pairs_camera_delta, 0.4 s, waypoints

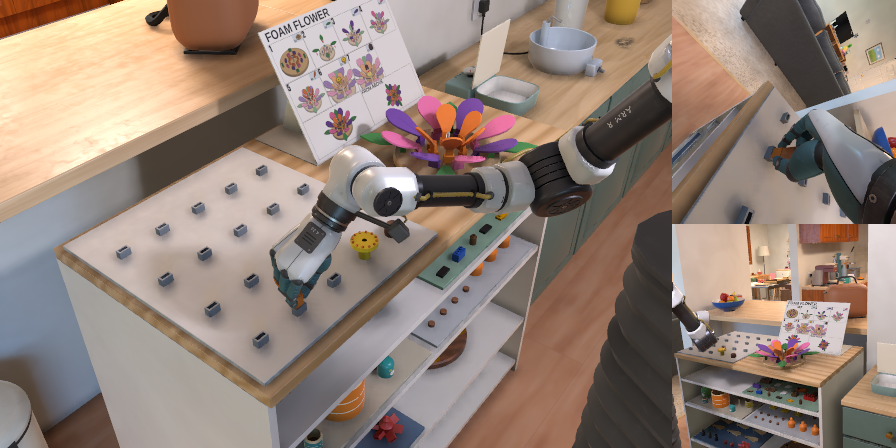R -60 115 1079, -19 67 71, -64 47 -61, 3, tips 15 33 124, 17 58 125, 7 44 64, -10 41 58, -21 41 52. Base. Camera 774, -2 -81 -59

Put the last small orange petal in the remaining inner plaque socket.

position x=+0 y=-13 z=-9 grip=-3 thumb thumb_x=+2 thumb_y=+18 thumb_z=-7 index index_x=+2 index_y=-17 index_z=-7 middle middle_x=+0 middle_y=+1 middle_z=-2 ring ring_x=+0 ring_y=+1 ring_z=-1 little little_x=+0 little_y=+0 little_z=+0 | base forward=+0 left=+0 turn_left=+0.0
